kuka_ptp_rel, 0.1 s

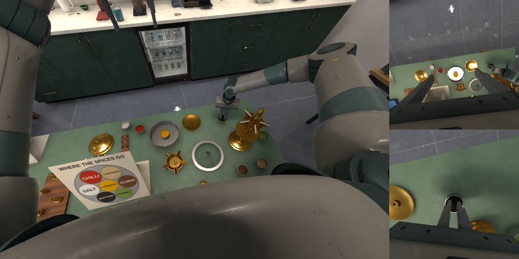R joints 83 43 -123 94 -99 53 -104, 578 -305 48, -1 0 -100, -33 -94 0, 17. L joints 100 8 -67 53 83 -116 45, 734 77 539, 0 0 -100, 0 -100 0, 128. Torso joints 796. Base. Head -12 60. Camera 123 -16 764, 49 -10 -87, -21 -98 0

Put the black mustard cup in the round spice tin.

R: PTP_REL {A1 -0.11, A2 0.02, A3 0.02, A4 0.04, A5 -0.13, A6 -0.03, A7 0.09}
